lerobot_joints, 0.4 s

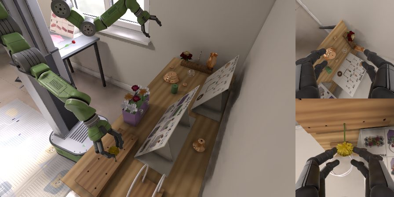R joints 14 3 38 44 17 -56 -77, 662 -307 902, 59 -14 -80, 22 97 0, 36, tips 19 -25 148, 18 27 148, -18 24 146, -18 -23 146. L joints 34 -13 48 90 146 98 -27, 511 538 1095, 53 41 -74, 58 46 67, 95, tips 18 56 147, 18 -55 147, -18 -55 147, -18 55 147. Torso joints 843. Base. Camera 909 -557 1535, -26 66 -70, 92 38 2
{"right_j1.pos": 13.9, "right_j2.pos": 3.1, "right_j3.pos": 37.5, "right_j4.pos": 43.8, "right_j5.pos": 17.2, "right_j6.pos": -55.7, "right_j7.pos": -76.7, "right_grip.pos": 28, "right_thumb_x.pos": 18.5, "right_thumb_y.pos": -24.8, "right_thumb_z.pos": 147.5, "right_index_x.pos": 18.4, "right_index_y.pos": 26.8, "right_index_z.pos": 147.9, "right_middle_x.pos": -18.4, "right_middle_y.pos": 23.5, "right_middle_z.pos": 146.3, "right_ring_x.pos": -18.4, "right_ring_y.pos": -22.6, "right_ring_z.pos": 146.5, "left_j1.pos": 34.1, "left_j2.pos": -13.4, "left_j3.pos": 47.7, "left_j4.pos": 90.4, "left_j5.pos": 146.5, "left_j6.pos": 98.1, "left_j7.pos": -26.9, "left_grip.pos": 75, "left_thumb_x.pos": 18.4, "left_thumb_y.pos": 55.7, "left_thumb_z.pos": 146.7, "left_index_x.pos": 18.4, "left_index_y.pos": -55.2, "left_index_z.pos": 146.8, "left_middle_x.pos": -18.4, "left_middle_y.pos": -55.0, "left_middle_z.pos": 146.8, "left_ring_x.pos": -18.4, "left_ring_y.pos": 55.5, "left_ring_z.pos": 147.0, "t1.pos": 843.2, "forward.pos": 0.0, "left.pos": 0.0, "turn_left.pos": 0.0}

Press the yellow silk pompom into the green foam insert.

{"right_j1.pos": 13.9, "right_j2.pos": 3.1, "right_j3.pos": 37.5, "right_j4.pos": 43.7, "right_j5.pos": 17.2, "right_j6.pos": -55.6, "right_j7.pos": -76.7, "right_grip.pos": 14, "right_thumb_x.pos": 18.5, "right_thumb_y.pos": -9.5, "right_thumb_z.pos": 141.8, "right_index_x.pos": 18.4, "right_index_y.pos": 4.6, "right_index_z.pos": 140.0, "right_middle_x.pos": -18.4, "right_middle_y.pos": 6.4, "right_middle_z.pos": 140.3, "right_ring_x.pos": -18.4, "right_ring_y.pos": -5.3, "right_ring_z.pos": 140.5, "left_j1.pos": 34.1, "left_j2.pos": -13.4, "left_j3.pos": 47.7, "left_j4.pos": 90.4, "left_j5.pos": 146.5, "left_j6.pos": 98.0, "left_j7.pos": -26.9, "left_grip.pos": 76, "left_thumb_x.pos": 18.4, "left_thumb_y.pos": 56.2, "left_thumb_z.pos": 146.6, "left_index_x.pos": 18.4, "left_index_y.pos": -55.7, "left_index_z.pos": 146.7, "left_middle_x.pos": -18.4, "left_middle_y.pos": -55.3, "left_middle_z.pos": 146.8, "left_ring_x.pos": -18.4, "left_ring_y.pos": 55.8, "left_ring_z.pos": 146.9, "t1.pos": 843.2, "forward.pos": 0.0, "left.pos": -0.1, "turn_left.pos": 0.0}
